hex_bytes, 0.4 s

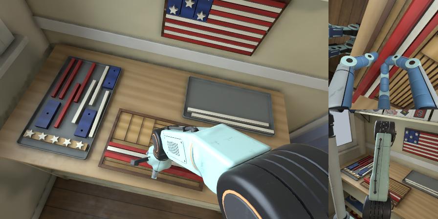R 46 745 147, -6 99 -8, 21 9 97, 10, tips 0 -19 146, 6 8 142, -6 8 142. Base. Camera 1647, 9 88 46, 99 -10 0

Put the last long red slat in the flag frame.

87D7538B1800800800FFF800800800800800800800800800800800800
